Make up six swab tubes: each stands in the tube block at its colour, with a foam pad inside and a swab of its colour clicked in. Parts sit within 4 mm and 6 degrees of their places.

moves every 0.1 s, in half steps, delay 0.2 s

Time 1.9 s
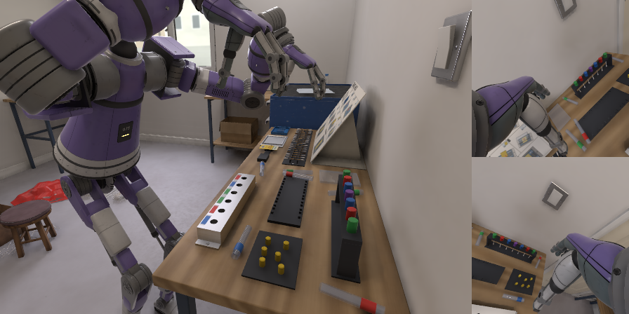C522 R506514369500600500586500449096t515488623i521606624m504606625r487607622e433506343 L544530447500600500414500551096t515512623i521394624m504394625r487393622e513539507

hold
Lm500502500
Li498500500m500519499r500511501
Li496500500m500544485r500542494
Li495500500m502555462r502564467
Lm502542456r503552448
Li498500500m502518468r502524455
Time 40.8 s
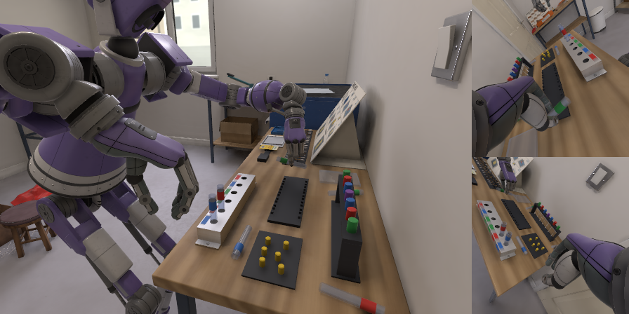C522 R473554336500600500598500521019t515530625i521564625m504564625r488564622e378508310 L540583446499600501511499599004t515468624i516441626m506456569r490460560e494543520

L459482448503502539500m500500497
L456484448503502539500t501494498r500499499
L455484446505500538500
L455488446505500538500
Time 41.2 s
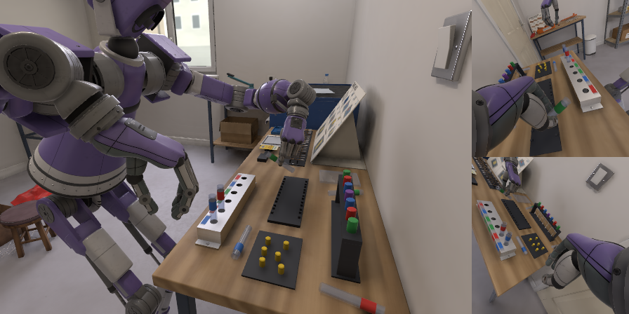C522 R473554336500600500598500521019t515530625i521564625m504564625r488564622e378508310 L530578435470595504512499599004t515468624i516441626m506456566r490458558e501545509

L458490447505500538500
L456492445505502538500
L455492446505502538500
L453494447505500538500
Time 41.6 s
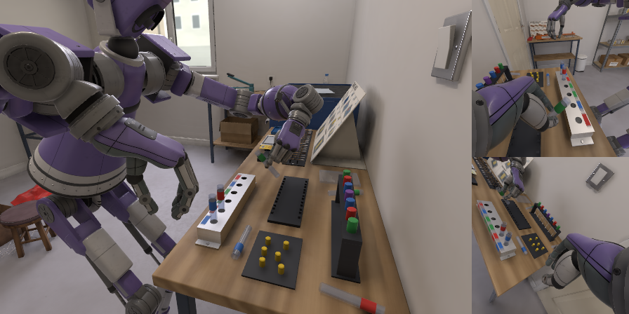C522 R473554336500600500598500521019t515530625i521564625m504564625r488564622e378508310 L519575423444583508513499599004t515468624i516441626m506456565r490458558e505548498

L452496446505500538500e504518453
L452498446503500539500e501518453
L453498447503500539500
L450502447505500538500
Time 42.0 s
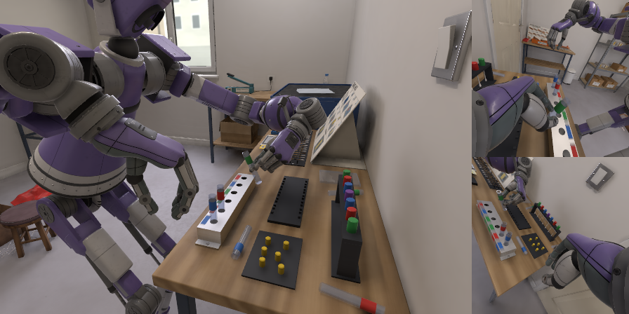C522 R473554336500600500598500521019t515530625i521564625m504564625r488564622e378508310 L508573411423563511513500599004t515468624i516441626m506456565r490458558e506552488

L452502446505502538500
L457504452504502534500
L464506459502500528500
L479514478502498516500
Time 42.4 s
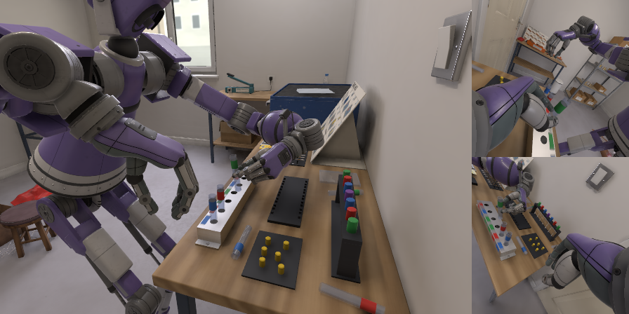C522 R473554336500600500598500520019t515530625i521564625m504564625r488564622e378508310 L497573400409539514515500599004t515468624i516441626m506456565r490458558e503558477

L493522493
L497516500
L500506500500500500500
hold
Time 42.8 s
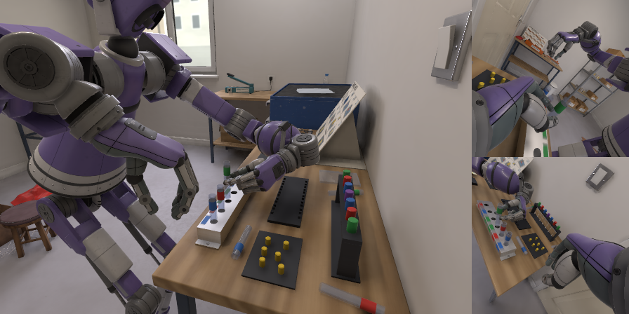C522 R473554336500600500598500521019t515530625i521564625m504564625r488564622e378508310 L494576397406532513514501599004t515468624i516441626m506456565r490458558e501561474

hold
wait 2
L502500499
L503504498
L502508499
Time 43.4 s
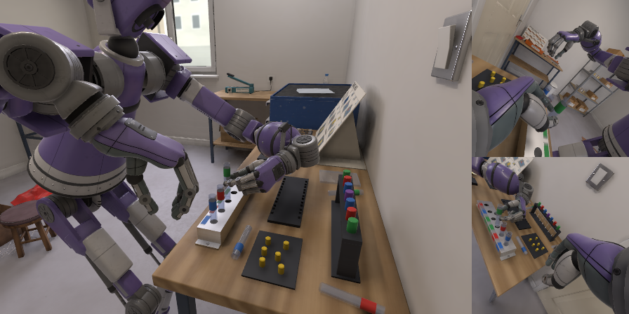C522 R473554336500600500598500521019t515530625i521564625m504564625r488564622e378508310 L495576397406532513514500599004t515468624i516441626m506456565r490458558e501561474

L500508500
L500506500
L500504500
L501506502
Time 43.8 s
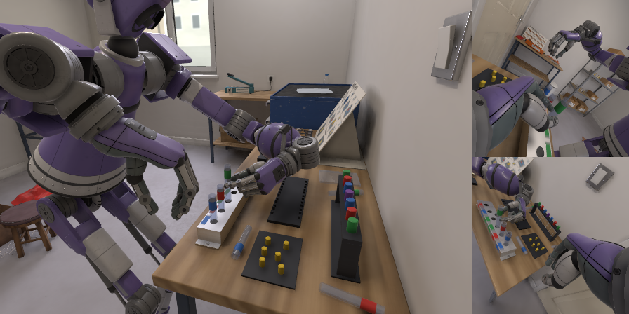C522 R473554336500600500598500521019t515530625i521564625m504564625r488564622e378508310 L495577397406532513514500599004t515468624i516441626m506456565r490458558e501561473

L501506502
L500506500
L500508500
L500510500
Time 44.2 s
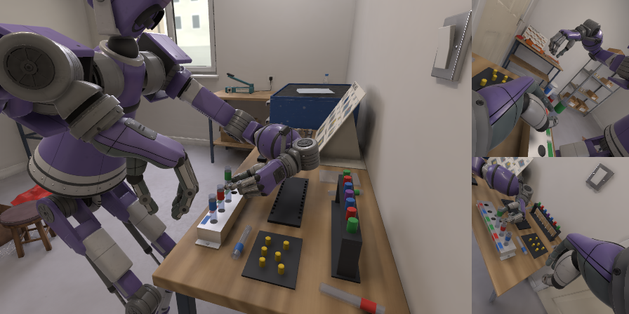C522 R473554336500600500598500521019t515530625i521564625m504564625r488564622e378508310 L495578397406532513514500599004t515468624i516441626m506456565r490458558e501562473

L500510500
L499512498
L499512498
L500512500
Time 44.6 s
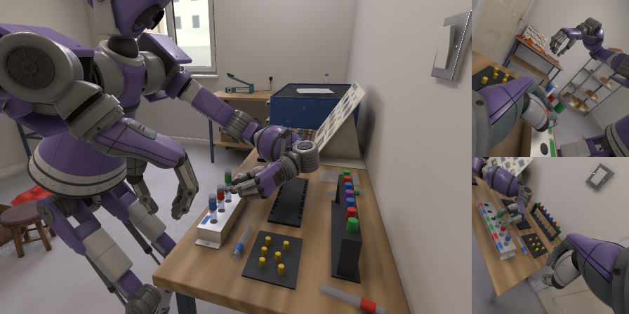C522 R473554336500600500598500521019t515530625i521564625m504564625r488564622e378508310 L495581397406532513514500599004t515468624i516441626m506456565r490458558e500562473

L500510500
L500510500
L500510500
L500512500
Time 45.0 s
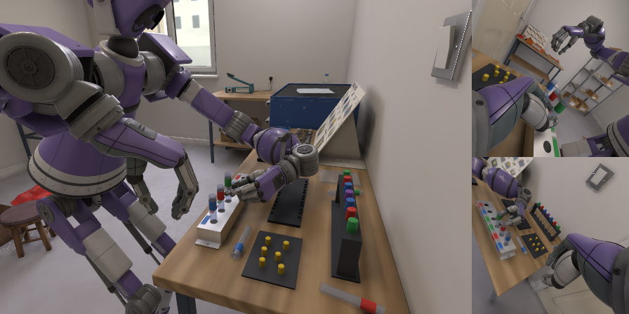C522 R473554336500600500598500521019t515530625i521564625m504564625r488564622e378508310 L495583397406532513514500599004t515468624i516441626m506456565r490458558e500563472

L500512500
L500510500
L500506500
hold
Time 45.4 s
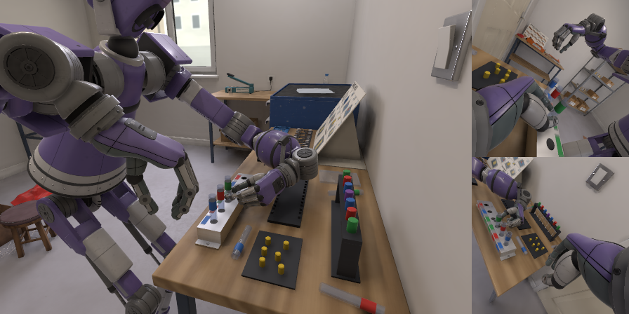C522 R473554336500600500598500521019t515530625i521564625m504564625r488564622e378508310 L495585397406532513514501599004t515468624i516441626m506456565r490458558e499563471

hold
L500502500500498500500t500497499i500503499
L501502502500496500500t499500500i500501500
L501500502500494500500t500501500i500499500
L501500502500494500500t500502500i500498500
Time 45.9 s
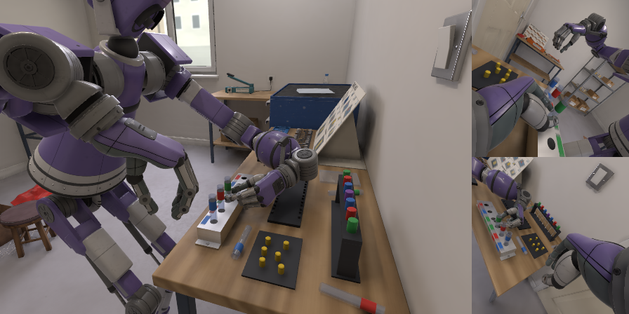C522 R473554336500600500598500521019t515530625i521564625m504564625r488564622e378508310 L495586397406532512513501599005t516468624i516440626m506456565r490458558e499564472

L498500501500494500500t500502500i500498500
L502500499t500503500i500497500e504498512
L518494497500498500500t499504500i499494500m500500502r500501503e510488498
L535486495t499502500r500501505
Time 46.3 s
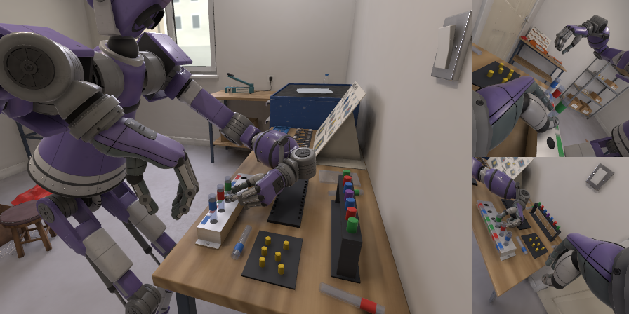C522 R473554336500600500598500521019t515530625i521564625m504564625r488564622e378508310 L495586397406532508509500600008t516470624i516438626m506456565r490458558e499564474

L549476493500500497500m500502504r500502506
L557468491500498493500m500502504r500501505
L563450495498498480500t500501501m500502504
L563438502500498468500m500500502
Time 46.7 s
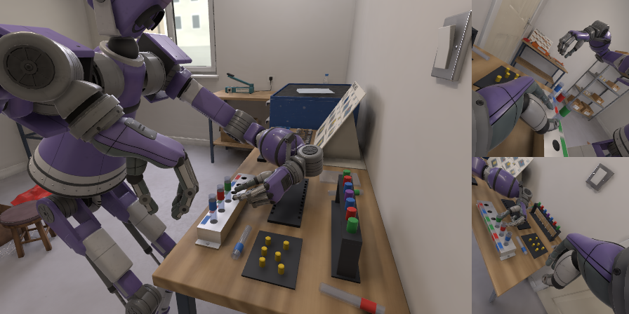C522 R473554336500600500598500520019t515530625i521564625m504564625r488564622e378508310 L503582396406533508508500600013t515473624i515433626m506457568r490460563e503558469

L570436509501498463500m500500502r500500501
L574442514499496464500m500499502
L578452521499496464500
L583460525498498462500
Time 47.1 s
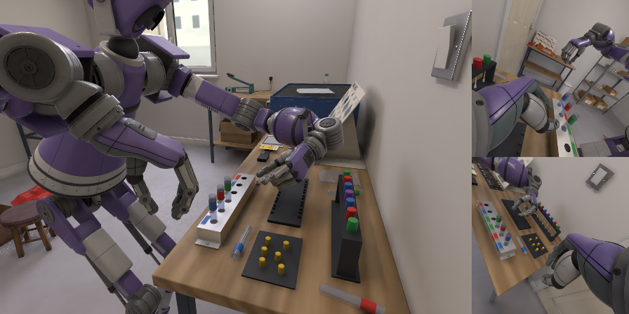C522 R473554336500600500598500521019t515530625i521564625m504564625r488564622e378508310 L518570397416554506506499600014t515474625i515432626m507458572r490460566e510546469

L583472527499498464500m500499501
L583480527499496464500
L583490532499496464500m500499501e513448498
L581498536501498463500
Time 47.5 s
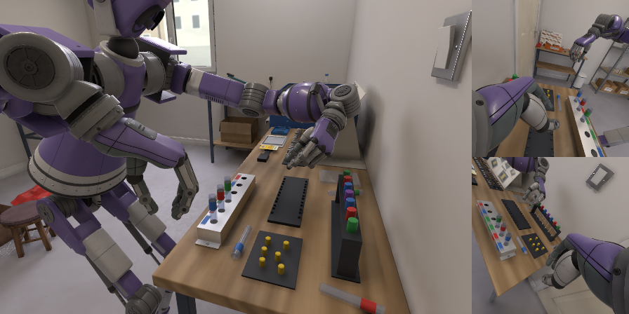C522 R473554336500600500598500521019t515530625i521564625m504564625r488564622e378508310 L537563402433574503503499600014t515474625i515432626m507457573r490460566e514534468

L574506539501498463500
L566516539498498462500
L564528538498496462500
L564538536499496464500
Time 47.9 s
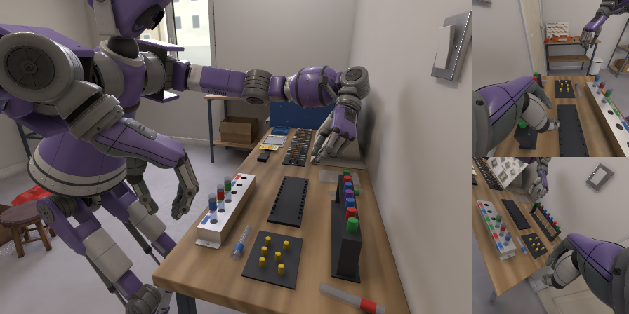C522 R473554336500600500598500521019t515530625i521564625m504564625r488564622e378508310 L554564410456590502501498600014t515474625i515432626m507457574r490460566e515528470

L563552531501496463500
L556562524500496466500
L548566515500498468500
L537562508499498474500
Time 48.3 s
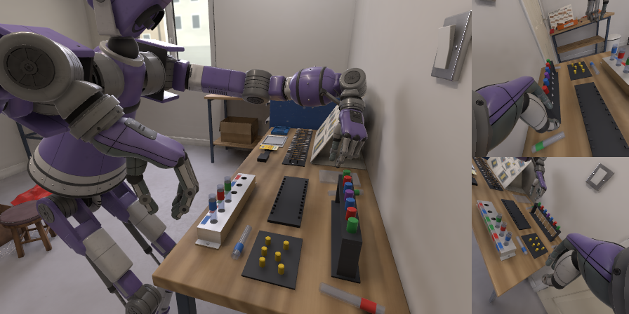C522 R473554336500600500598500521019t515530625i521564625m504564625r488564622e378508310 L569574417481598500497499600014t515474625i515432626m507457574r490460566e515530474

L520546503499498481500
L506532501501498487500
L500512500
L499504498499500498500
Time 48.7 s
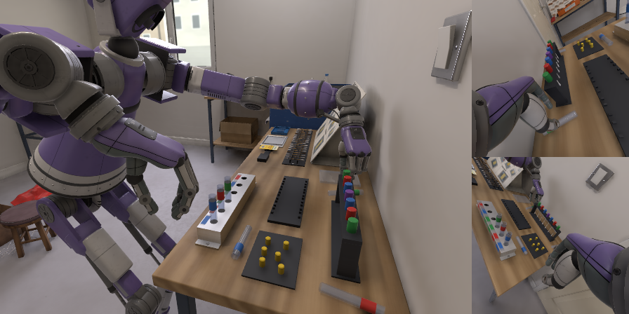C522 R473554336500600500598500521019t515530625i521564625m504564625r488564622e378508310 L576585419498600500496500600014t515474625i515432626m507457574r490460566e514536476

L500500500
hold
hold
hold
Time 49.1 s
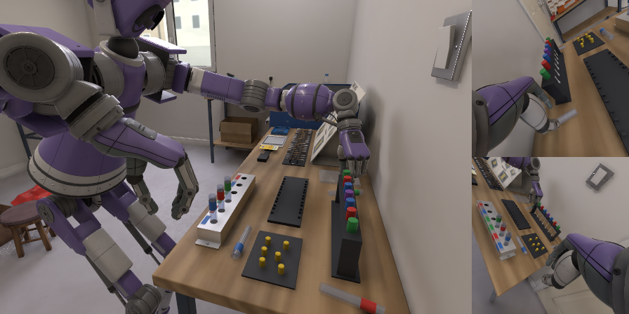C522 R473554336500600500598500521019t515530625i521564625m504564625r488564622e378508310 L576586419500600500496500600014t515474625i515432626m507457574r490460566e513536477

L497514500500502500500
L497530500500506500500
L497538500
L499536498
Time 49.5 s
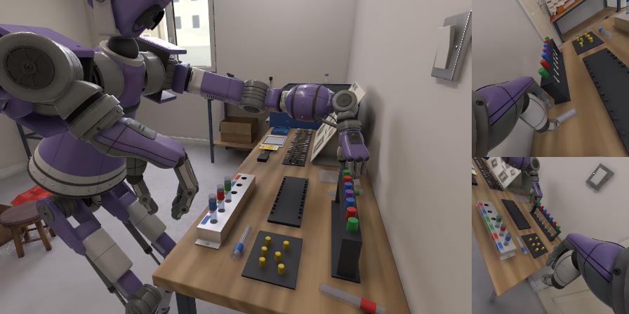C522 R473554336500600500598500521019t515530625i521564625m504564625r488564622e378508310 L576590419500600500498500600014t515474625i515432626m507457574r490460566e513538476

L500530500
L500520500
L500510500
hold
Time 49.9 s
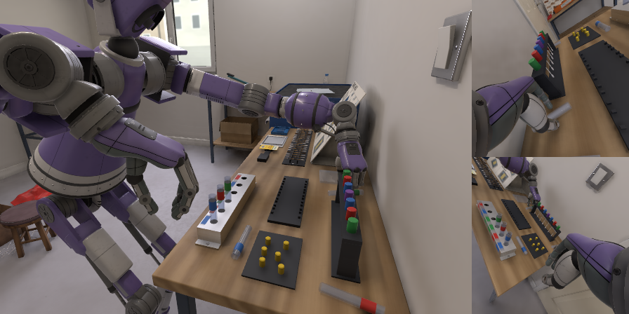C522 R473554336500600500598500521019t515530625i521564625m504564625r488564622e378508310 L576596419500600500499500600014t515474625i515432626m507457574r490460566e513540473

Lt500499499
hold
Lt500495500i500504500
L500502500500500497500i501506500
L499502498501500494500t500496500i501507500
L498502501t500495500i501507500
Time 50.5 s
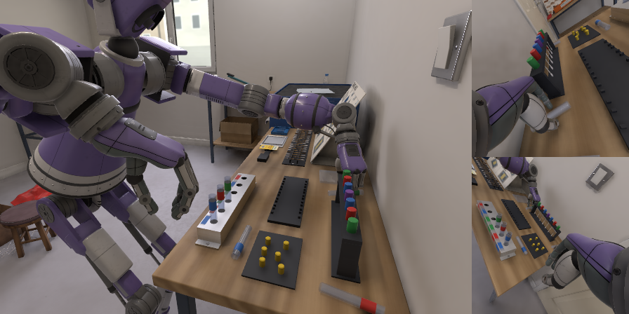C522 R473554336500600500598500521019t515530625i521564625m504564625r488564622e378508310 L576596419501600500499500600010t515471625i515435626m507457574r490460566e512540474

Lt500495500i501507500
Lt500495500i501508499
L501500502t500497499i501507498
L500490503t501491497i502511496m500500498r500500498e506488508
